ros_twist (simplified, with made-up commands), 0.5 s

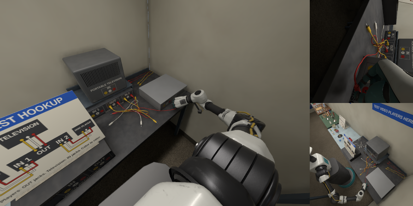R 411 -550 46, 63 -25 -74, 27 96 -9, 0, tips 15 37 124, 16 59 126, 6 45 65, -10 42 58, -21 41 53. Base. Head -38 45. Camera 65 -57 670, 54 -43 -73, -62 -79 1

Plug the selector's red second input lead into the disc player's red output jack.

twist: {linear: {x: 0.005, y: 0.000, z: 0.012}, angular: {x: -0.08, y: 0.07, z: 0.62}}
gripper: {position: 0.000}
thumb: {thumb_x: 0.000, thumb_y: 0.000, thumb_z: 0.000}
index: {index_x: 0.000, index_y: 0.000, index_z: 0.000}
middle: {middle_x: 0.000, middle_y: 0.000, middle_z: 0.002}
ring: {ring_x: 0.000, ring_y: 0.000, ring_z: 0.000}
little: {little_x: 0.000, little_y: 0.000, little_z: 0.000}
cmd_vel: {linear: {x: 0.000, y: 0.000}, angular: {z: 0.000}}
head: {pan: 0.00, tilt: 0.00}
